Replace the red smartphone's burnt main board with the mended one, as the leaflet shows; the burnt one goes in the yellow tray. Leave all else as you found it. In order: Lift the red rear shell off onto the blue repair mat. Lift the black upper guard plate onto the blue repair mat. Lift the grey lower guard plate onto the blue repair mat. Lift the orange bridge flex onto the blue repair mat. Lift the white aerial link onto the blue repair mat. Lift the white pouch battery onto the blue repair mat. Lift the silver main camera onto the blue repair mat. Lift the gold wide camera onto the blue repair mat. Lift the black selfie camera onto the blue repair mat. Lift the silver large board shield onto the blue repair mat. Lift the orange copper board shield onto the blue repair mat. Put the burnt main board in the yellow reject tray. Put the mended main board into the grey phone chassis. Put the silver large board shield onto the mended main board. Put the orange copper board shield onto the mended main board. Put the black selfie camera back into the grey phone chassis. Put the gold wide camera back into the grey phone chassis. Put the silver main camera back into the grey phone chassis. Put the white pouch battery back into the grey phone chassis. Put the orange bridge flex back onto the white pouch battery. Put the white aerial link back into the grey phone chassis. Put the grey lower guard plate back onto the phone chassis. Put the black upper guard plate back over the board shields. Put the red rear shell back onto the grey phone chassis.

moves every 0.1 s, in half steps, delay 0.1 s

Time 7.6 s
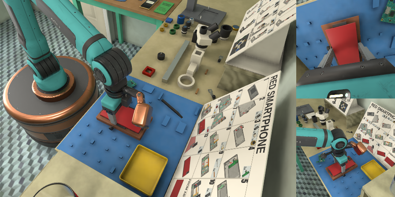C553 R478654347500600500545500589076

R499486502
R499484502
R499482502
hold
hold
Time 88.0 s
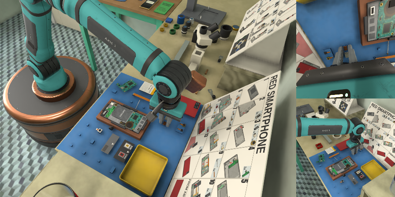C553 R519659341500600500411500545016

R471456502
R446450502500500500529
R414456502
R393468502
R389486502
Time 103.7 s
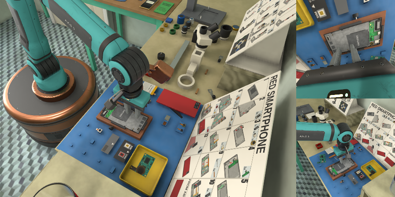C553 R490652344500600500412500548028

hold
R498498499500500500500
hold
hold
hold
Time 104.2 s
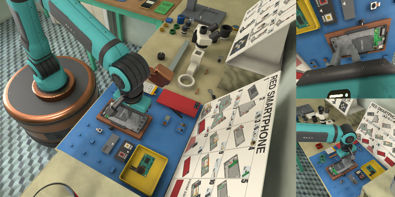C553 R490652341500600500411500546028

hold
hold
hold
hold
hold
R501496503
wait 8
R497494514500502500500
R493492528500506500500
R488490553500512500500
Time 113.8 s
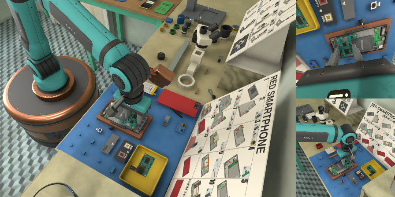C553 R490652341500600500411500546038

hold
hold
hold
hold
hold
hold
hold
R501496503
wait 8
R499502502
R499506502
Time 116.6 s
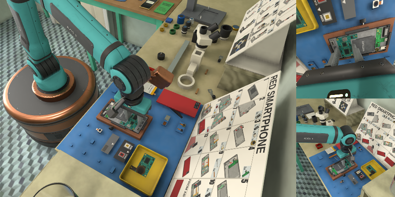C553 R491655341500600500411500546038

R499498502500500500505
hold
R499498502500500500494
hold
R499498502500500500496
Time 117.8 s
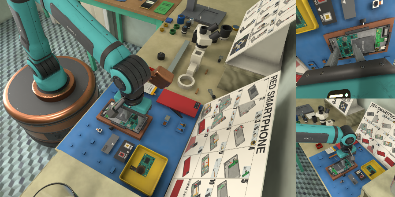C553 R491654341500600500411500546043

R544466511500500500479
R573472513
R591482517
R604496519
R603506521
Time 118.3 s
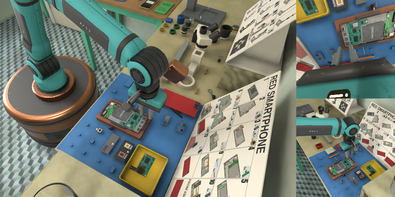C553 R504649343500600500411500546022

R589518518
R568524513
R543526508
R522524506
hold
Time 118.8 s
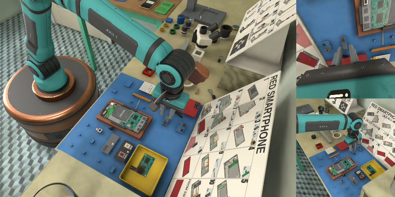C553 R521654346500600500411500546022

R501506503
hold
R499498502
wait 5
R499504502
R499512502
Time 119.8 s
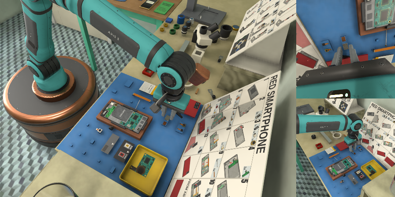C553 R521655346500600500411500546022

R499514502
R498512499
R497506501
hold
R499498502
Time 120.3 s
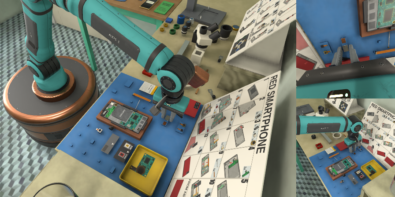C553 R521658346500600500411500546022

hold
R500498500500500500495
hold
hold
hold
hold
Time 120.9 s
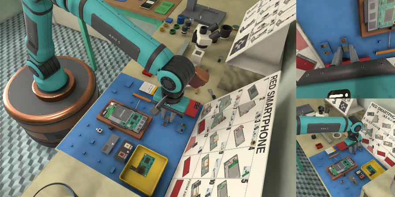C553 R521658346500600500411500546020

R499496502500500500495
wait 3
R499498502500500500495
hold
hold
R497496501
hold
R497492501
R497490501
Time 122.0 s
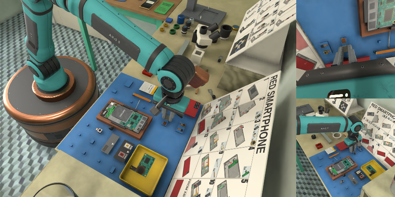C553 R521658346500600500411500546015

R493480501
R482472499
R457464499
R433464497
R407472494
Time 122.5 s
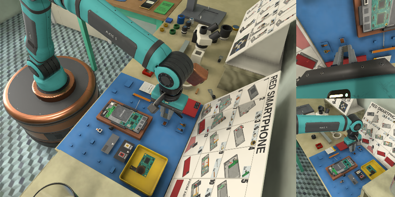C553 R519654346500600500411500546015

R392480492
R395490491
R409498495
R434504495
R457508499
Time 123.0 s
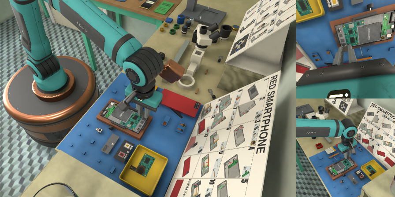C553 R497651344500600500411500546015

R478506499
hold
hold
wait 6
R497502501
R497506501
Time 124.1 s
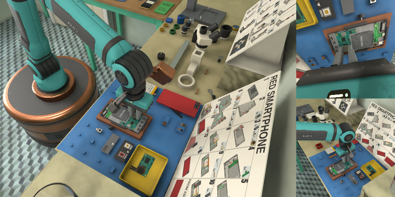C553 R492652344500600500411500546015

R497508501
R499506502
R499504502
hold
hold
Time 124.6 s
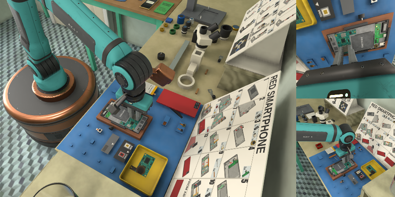C553 R492654344500600500411500546015

R499498502
hold
hold
R499498502498500499514
R499498502498500499506
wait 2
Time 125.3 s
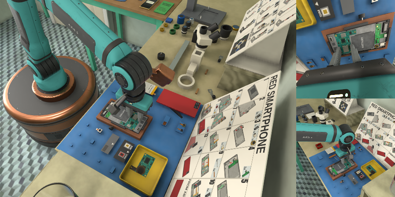C553 R492654344500600500411500546026

R499492502
R499486502
R493484505
R480490512
R475496516
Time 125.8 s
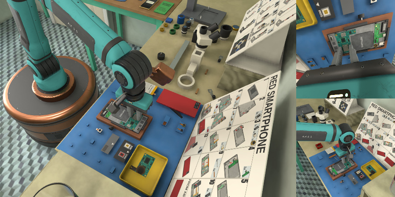C553 R491653344500600500411500546021

R481502513
R493508505
R497510501
R499506502
hold
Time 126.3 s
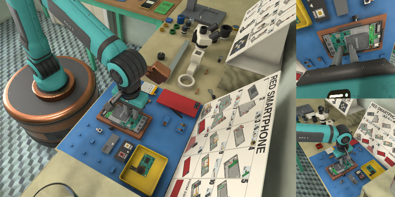C553 R488654346500600500411500546021

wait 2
R503490502
R512478500
R539472496
R568474490500498500496
R598486484
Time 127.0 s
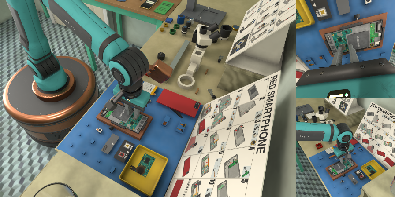C553 R491651345500600500411500546021

R614496481
R610508484
R596518488
R565524491
R539524496
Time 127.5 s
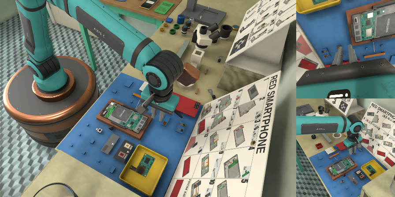C553 R513651341500600500411500545017

R514516499
R504506500
hold
hold
hold
hold
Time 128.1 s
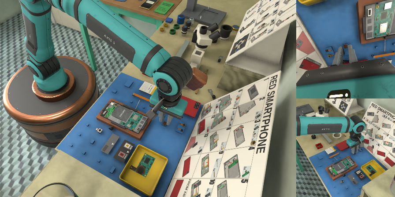C553 R519655341500600500411500545017

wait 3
R499504502
R499512502500502500500
R499514502
R499512502
hold
R499502502
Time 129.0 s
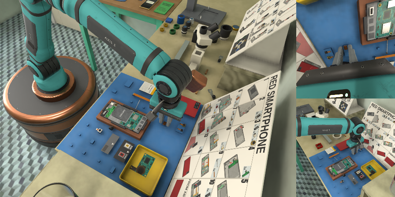C553 R519658341500600500411500546017

hold
R499498502500500500495
hold
R499498502500500500496
hold
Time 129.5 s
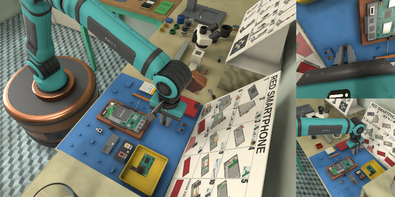C553 R519658341500600500411500546010

R497498501500500500497
hold
hold
R499496502500500500505
hold
hold
R499498502
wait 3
R499496502
R499492502
R497488501
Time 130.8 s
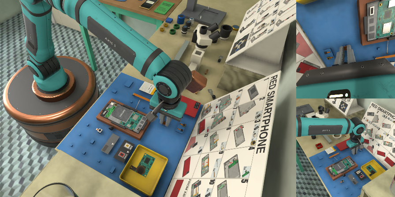C553 R519658341500600500411500546010

R491480500
R482474499
R458468497
R433468497
R407472494
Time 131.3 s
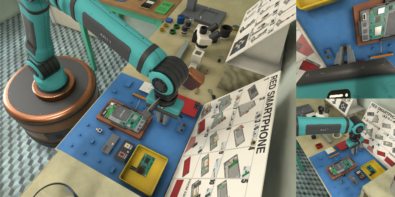C553 R514654340500600500411500546010

R394480493
R396490492
R412496494
R436502496
R457504499
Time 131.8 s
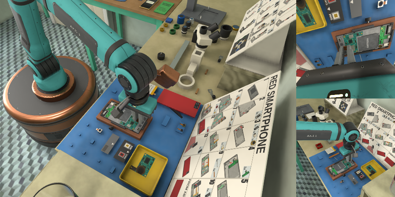C553 R493651339500600500411500546010

R477504501
R490500501
hold
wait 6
R499502502
R499506502
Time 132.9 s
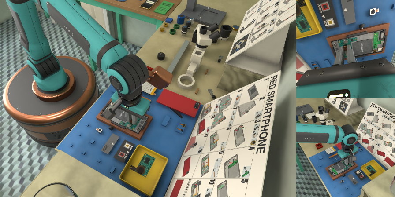C553 R489652338500600500411500546010

R499508502
R499506502
R499504502
R499502502
hold
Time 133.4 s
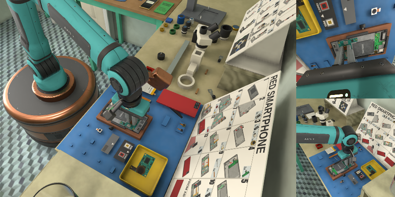C553 R489654338500600500411500546010

R499500502
hold
hold
hold
R499496502500500500514
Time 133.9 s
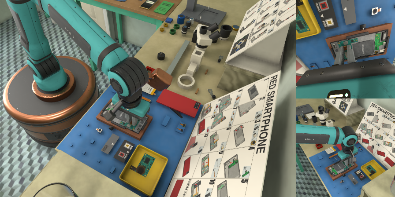C553 R489654338500600500411500546010

R499496502500500500506
hold
hold
hold
R499492502
R496488503
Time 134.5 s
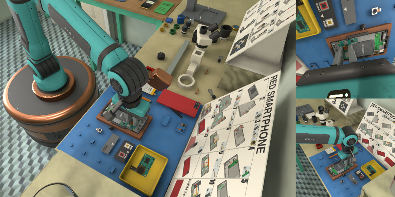C553 R489654338500600500411500546016

R487486507
R478492511
R480498512
R489504508
R498506503
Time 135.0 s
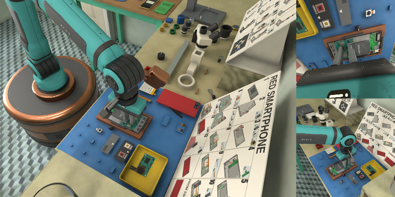C553 R486653340500600500411500546016

R499508502
R499504502
hold
hold
R502490501
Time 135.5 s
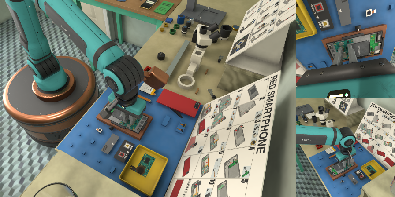C553 R486654340500600500411500546016

R509482500
R531474499
R558472496500500500503
R585478492500500500503
R604484490500500500497
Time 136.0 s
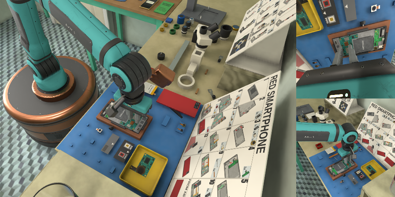C553 R493650339500600500411500546019

R614492488
R619498489
R619504489
R616508489
R602514491
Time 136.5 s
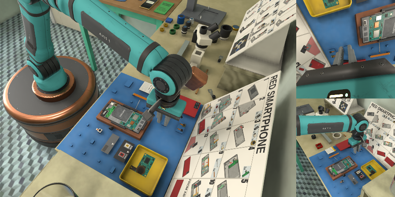C553 R519650336499600500411499546014

R583518491
R556520495499498497500
R533518498
R513512501
R504504500
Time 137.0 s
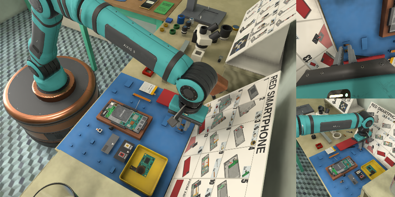C553 R534654334500600500411500545014

hold
hold
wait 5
R499506502
R499512502
R499516502
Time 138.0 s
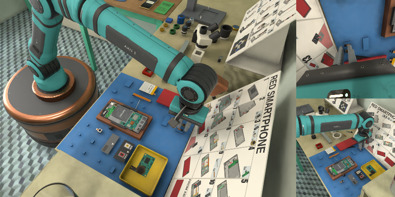C553 R534655334500600500411500545014

R499512502
hold
R499502502
hold
R497498501500502500496
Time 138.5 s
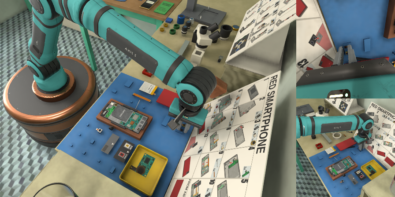C553 R534658334500600500411500545014

hold
hold
R499498502500500500497
hold
R499498502500500500497
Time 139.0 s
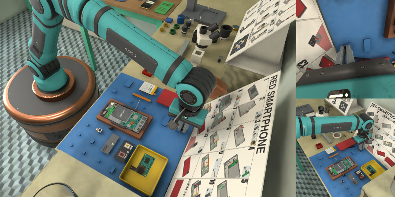C553 R534658334500600500411500546007

hold
hold
R499496502500500500506
R499494502
R499492502
R497490501
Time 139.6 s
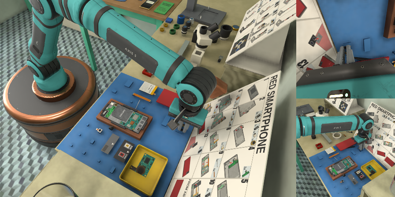C553 R534658334500600500411500546007

R492484502
R481476501
R461470504
R438470504
R414474507
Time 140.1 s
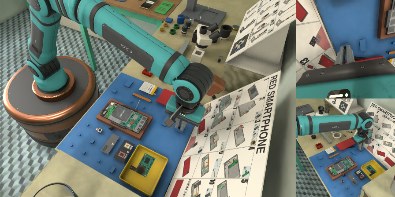C553 R530654334500600500411500546007

R396480506
R389486506
R390490507
R402496507
R418500507
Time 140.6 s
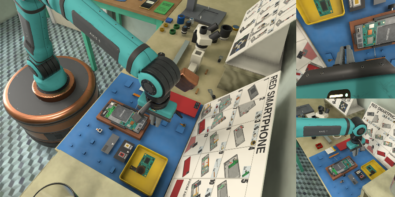C553 R507651336501600500411500546007

R441504503
R461504504
R478502502
hold
hold
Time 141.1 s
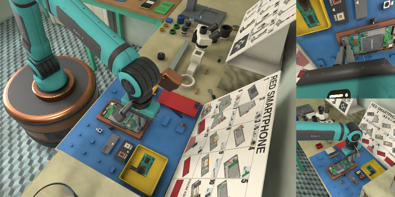C553 R497652336500600500411500546007

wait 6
R498502503
R498506503
R499508502
R499506502
R499504502
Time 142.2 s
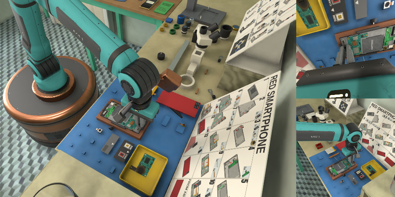C553 R497653336500600500411500546007

R499502502
hold
R499500502500498500500
hold
hold
